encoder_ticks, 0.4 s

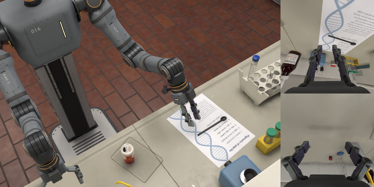R joints 44 0 82 0 -111 0, 642 -217 1017, 27 0 -96, 0 100 0, 106. L joints 31 16 93 11 -94 20, 642 320 987, 49 8 -87, -33 94 -10, 33. Torso joints 739. Camera 1173 -160 2029, -56 28 -78, 53 84 -8
2553,2048,2985,2046,789,2047,106,2398,2228,3109,2175,979,2281,33,739

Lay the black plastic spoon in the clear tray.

2553,2048,2985,2045,789,2047,106,2541,2227,2865,1994,960,2546,33,739
